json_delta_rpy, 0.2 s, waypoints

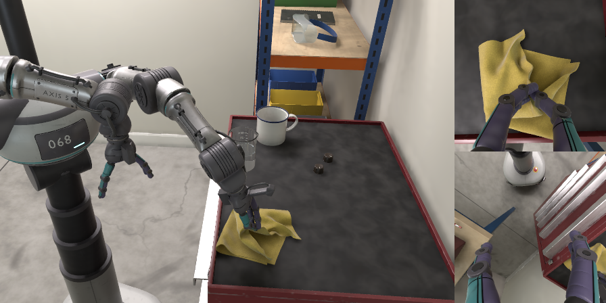R 324 32 1090, 0 0 -100, 0 100 0, 83, tips 0 -50 96, 8 49 97, -8 49 97. L 504 204 1004, 24 30 -92, 58 -81 -11, 0, tips 0 4 97, 8 3 97, -8 -3 98. Camera 891 -208 1573, -62 54 -57, 65 76 1

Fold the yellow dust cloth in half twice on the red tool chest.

{"left": {"position": {"x": -3.6, "y": -4.7, "z": 2.5}, "rotation": {"roll": -1.2, "pitch": 1.0, "yaw": -2.3}, "thumb": {"thumb_x": 0.0, "thumb_y": -10.4, "thumb_z": -5.2}, "index": {"index_x": 0.0, "index_y": 4.9, "index_z": -2.1}, "middle": {"middle_x": 0.0, "middle_y": 8.8, "middle_z": -3.5}}}
